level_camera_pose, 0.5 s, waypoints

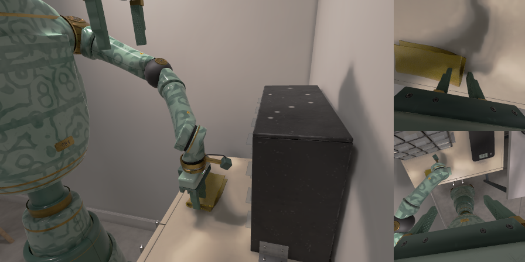R -137 1 469, 0 100 0, -31 0 -95, 110. L -26 441 543, 4 99 11, -39 11 -91, 35. Camera 474, -3 38 92, 100 8 0
R466500367500600500469500405110 L493610386504599511461511409035

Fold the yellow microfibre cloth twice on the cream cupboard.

L493614385504599511461511409035
